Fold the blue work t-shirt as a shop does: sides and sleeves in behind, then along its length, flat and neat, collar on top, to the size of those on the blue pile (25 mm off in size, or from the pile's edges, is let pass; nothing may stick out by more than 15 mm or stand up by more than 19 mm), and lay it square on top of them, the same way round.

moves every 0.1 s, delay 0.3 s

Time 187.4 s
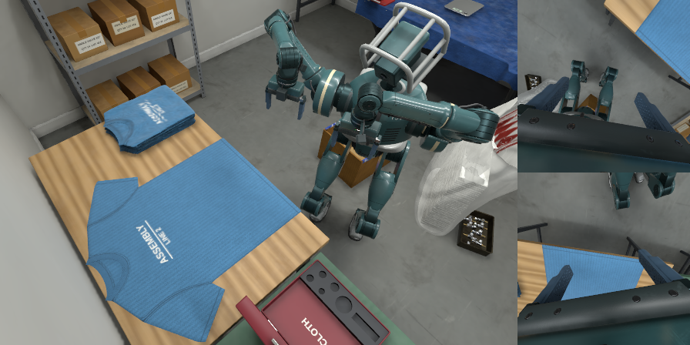C552 R522695469501600499589499454110e519654543 L576696424500600500411500546110e648652409

hold
B501499499
B503495495
B505490489
B508484484
B511479480
B513475476
B515472471
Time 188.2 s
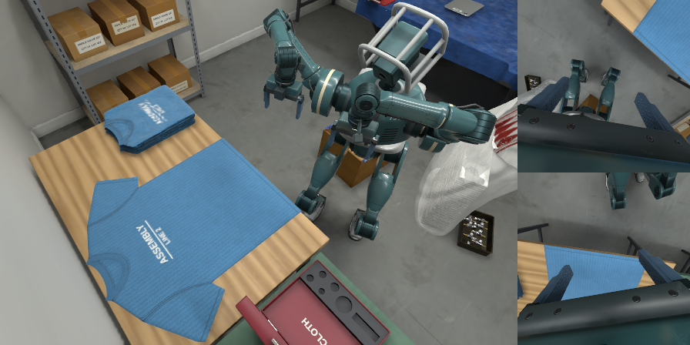C552 R520695470501600499588499453110e518654545 L572695424500600500412500547110e644652408

B516469468
B517466466
B518464464
B519462462
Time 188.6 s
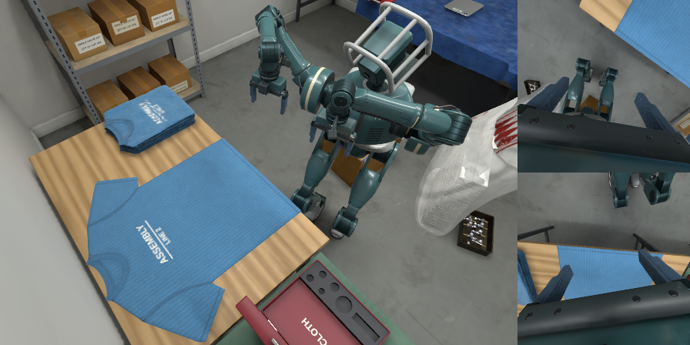C552 R507695478501600499584499446110e510654553 L555696428500600500415500553110e626652407

B519462462
B519463463
B519464464
B518466466
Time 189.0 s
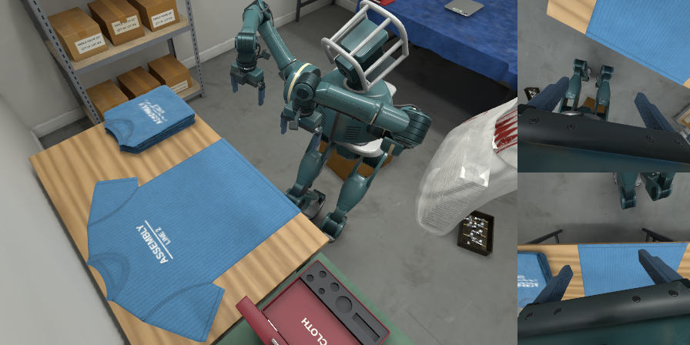C552 R488695492501600499578499437110e499654565 L531696437500600500422500562110e599652408

B516468468
B514471471
B513475475
B511480479
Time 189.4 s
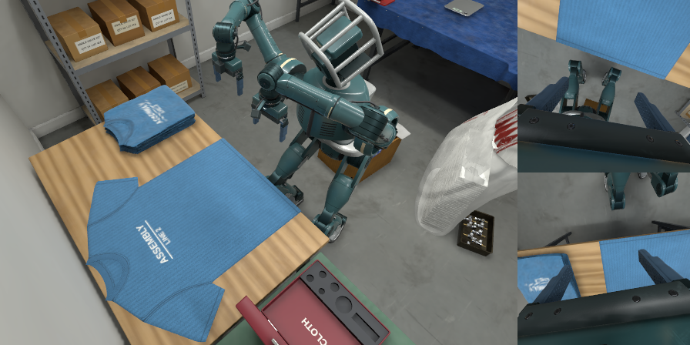C552 R470695507501600499571499429110e490654579 L507696448500600500429500570110e571652412

B508485484
B506489489
B503494494
hold
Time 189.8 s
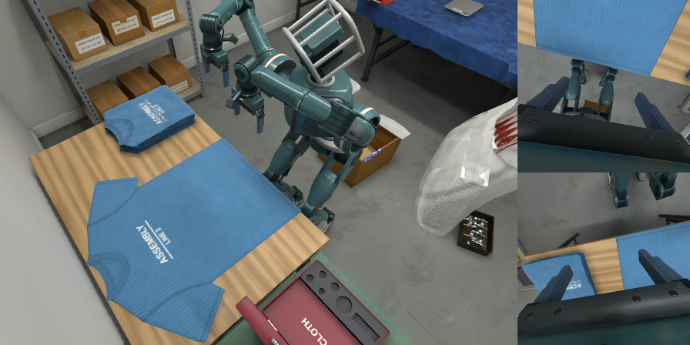C552 R459695519501600499565499424110e484654589 L491696457501600500435500576110e552652417

hold
hold
hold
hold
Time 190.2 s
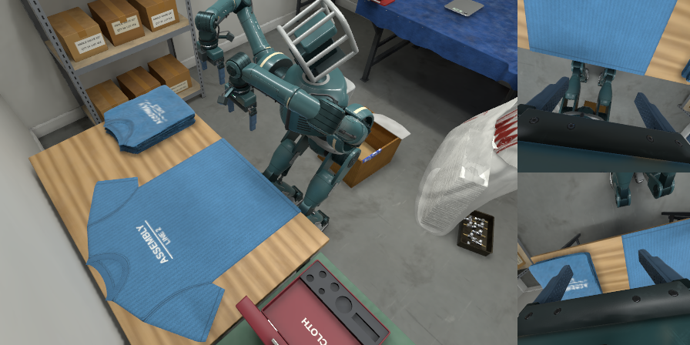C552 R456695523501600499563499423110e483654593 L487696460501600500436500577110e547652418

hold
R483494504499502501500 L493488487497500504500
R466487509498504503500 L485475473493500508500
R459485511498504503500 L481470468492500510500
R459485511498504503500 L482470468492500510500
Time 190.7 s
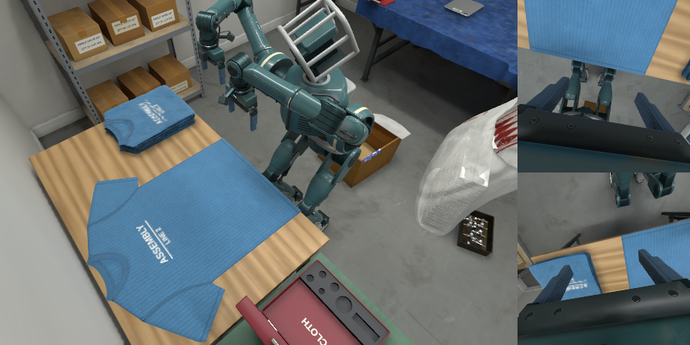C552 R456695523500600499563499423110e483654592 L487696460500600500436500577110e547652418

R459485511498505504500 L482470468491500510500
R460485511498505504500 L482470468491500510500e505492507
R459485511498504504500 L482470469492500510500
R459485511498504504500 L482470469492499510500
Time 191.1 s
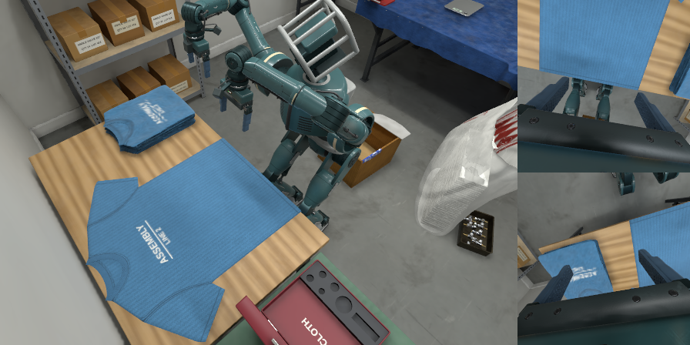C552 R440689527497600496559499419110e479655592 L480684448487599489437500577110e550650419

R459485511499504504500 L482470468491499510500
R459485511499504504500 L482470468491500510500
R460485510498505504500 L482470468492500510500
R462486509498505504500 L484472471492500509500
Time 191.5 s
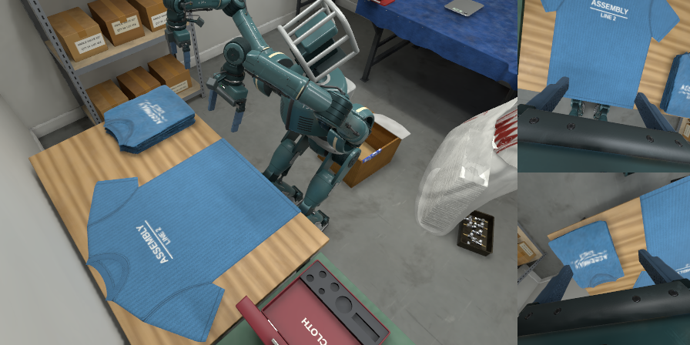C552 R422683533491599494553499415110e476655588 L472671434473594478436500577110e551648422

R476491506 L490482482495500506500
hold
hold
R500500500
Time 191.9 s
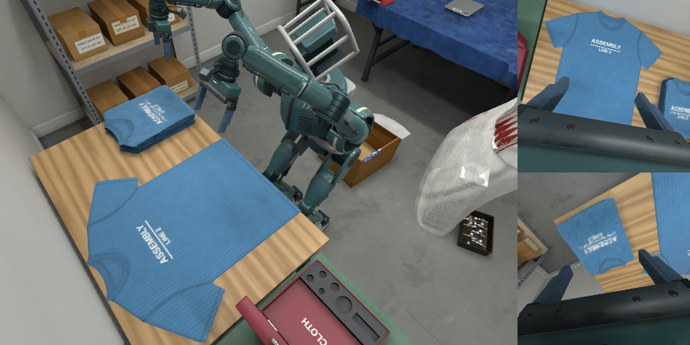C552 R405677538485599492547500412110e471653580 L464658421460585467436500577110e550647424

hold
B501501495
B503503485
B505505474
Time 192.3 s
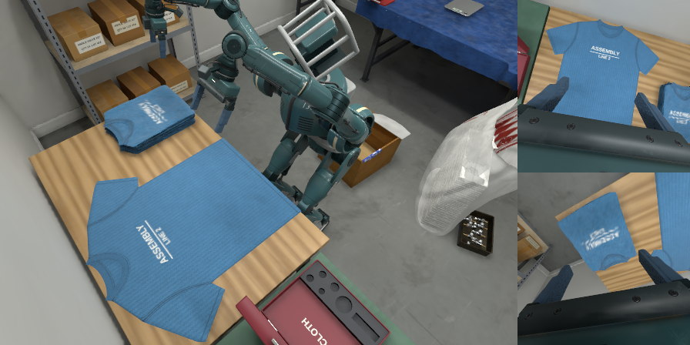C552 R403676539484598492547500411110e470653579 L463656419458584466436500577110e550647424

B508507463
B510508454
B512509446
B513510438
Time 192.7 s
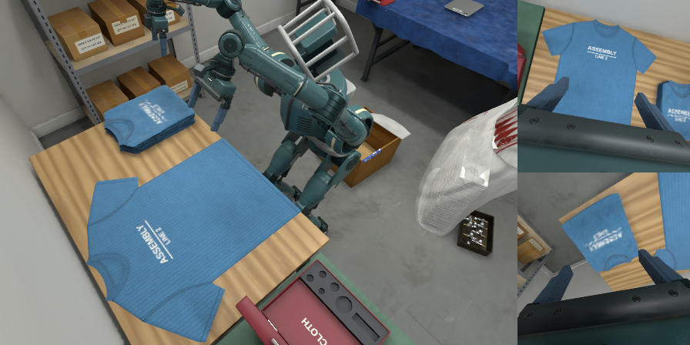C552 R404676544484598493543501410110e473653581 L459656422457584467440500580110e546647423

B514512431
B515513427
B516513423
B517513421
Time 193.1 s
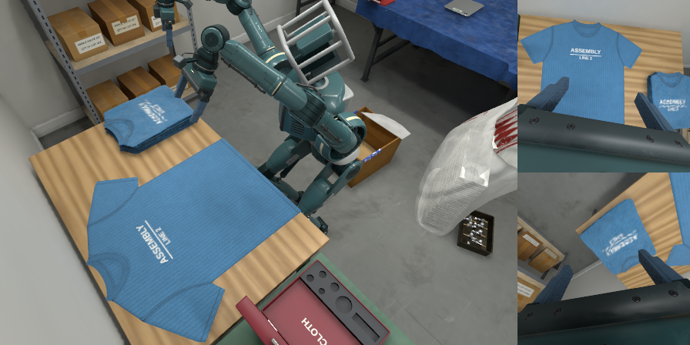C552 R410676562483598496528500404110e484653588 L445656433452584475453500588110e531647421

B517513421
B517513422
B516513424
B516512428
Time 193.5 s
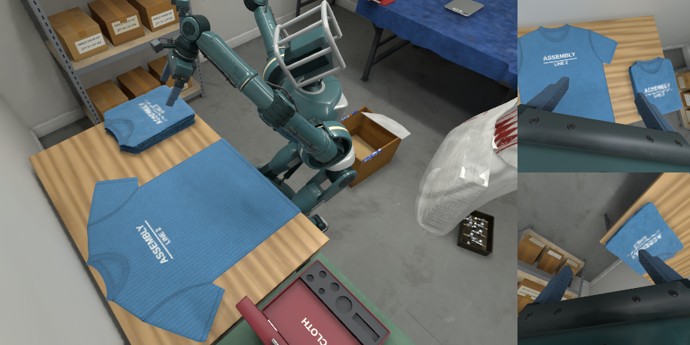C552 R424676586483598499505500400110e502653595 L429656452448584486474500597110e510647421

B514511433
B513510440
B511509448
B509507457
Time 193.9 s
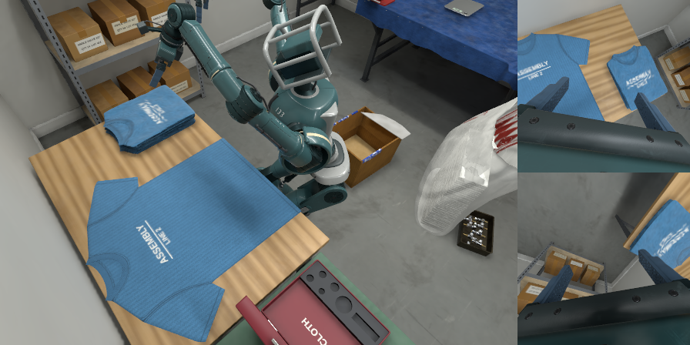C552 R443676606483598503482500402110e521653597 L417656475446584498497500600110e488647426

B507506467
B504504477
B502502488
hold
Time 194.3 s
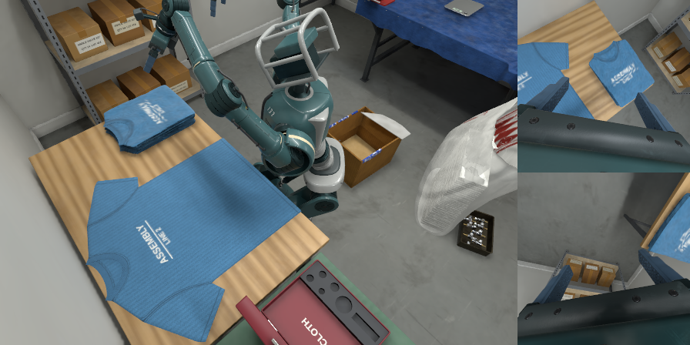C552 R459676618484598506467500406110e534653597 L412656493446584507513500599110e475647433

hold
hold
hold
hold
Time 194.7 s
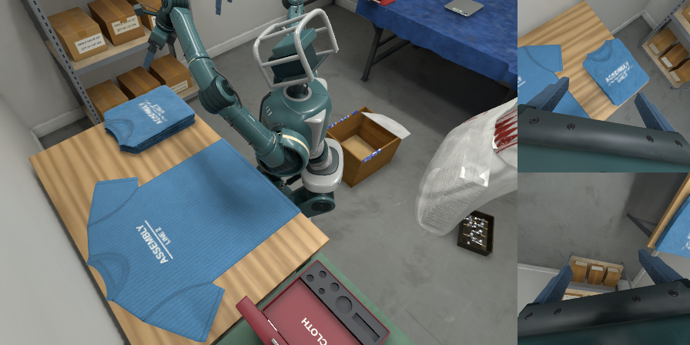C552 R464676621484598507462500407110e538653596 L411656498447584510518500598110e471647435

L493512484500497500460
L486523468500494500460
L482529460500493500460
L483528461500493500460
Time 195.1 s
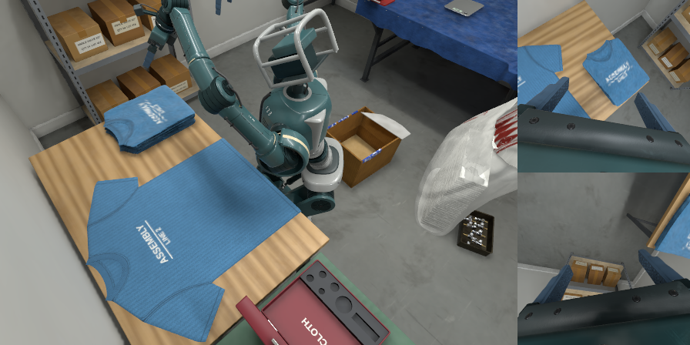C552 R463676621484598507463500407110e538653596 L411656497447584509517500599110e471647435

L484528462500493500461
L484528462500493500500
L484528461500493500500
L484528461500493500500e500511472
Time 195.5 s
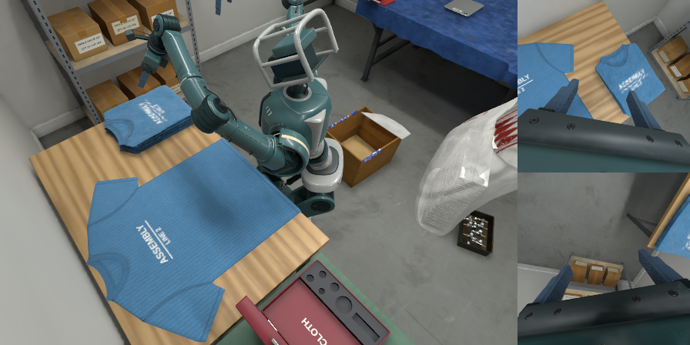C552 R463676621484598507463500407110e538653596 L403669481446584504507500600076e467650420

L483528462500493500500e500511475
L484527462500493500500
L484528461500493500500
L484528461499493500500
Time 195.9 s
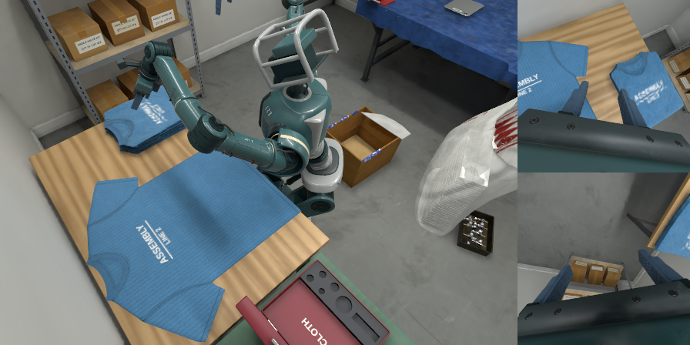C552 R463676621484598507463500407110e538653596 L396682464446584498496500600050e465656406

L483528462499493500500
L484528462500493500500
L484528462500493500500
L484528462500493500500e502513484
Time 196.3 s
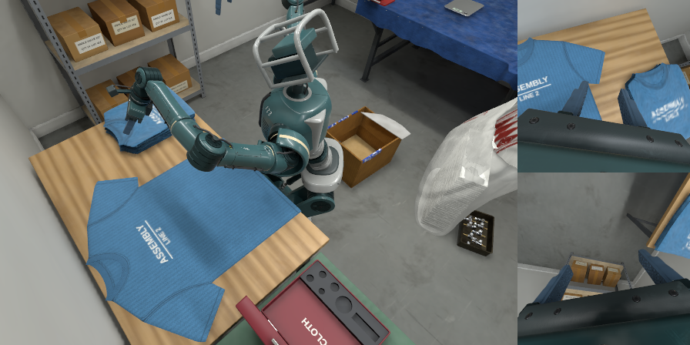C552 R463676621484598507463500407110e538653596 L389694447446584492486500599050e465662396

L484528462500493500500e502512486
L484528461500493500500
L484528461500493500500
L484528461500493500500
